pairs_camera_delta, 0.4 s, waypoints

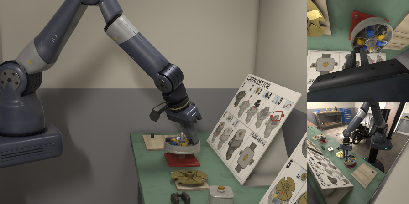R 123 114 1276, 35 82 45, -60 -17 78, 16. Camera 1276, 2 -98 -20

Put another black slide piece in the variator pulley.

position x=+0 y=+5 z=+1 grip=-7
